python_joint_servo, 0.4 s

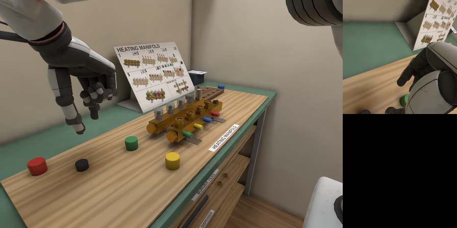R joints -42 36 58 -72 109 59, 642 339 129, -2 -1 -100, 62 -79 0, 30, tips 21 31 176, 21 103 178, 9 62 106, -14 57 93, -30 56 85. Torso joints 325. Base. Camera 209 499 321, 63 -66 -41, -73 -68 -2
arm.servo_j([-0.728, 0.621, 1.016, -1.256, 1.907, 1.035])
arm.gripper.move(0.030)
arm.move_thumb(0.021, 0.031, 0.176)
arm.move_index(0.021, 0.103, 0.178)
arm.move_middle(0.009, 0.062, 0.106)
arm.move_ring(-0.014, 0.057, 0.093)
arm.move_little(-0.030, 0.056, 0.085)
torso.move(0.325)
base.move(0.000, 0.000, 0.000)

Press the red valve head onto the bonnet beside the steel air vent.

arm.servo_j([-0.759, 0.791, 0.768, -1.153, 1.712, 0.837])
arm.move_thumb(0.021, 0.030, 0.176)
arm.move_index(0.021, 0.102, 0.178)
arm.move_middle(0.009, 0.061, 0.105)
arm.move_little(-0.030, 0.056, 0.084)
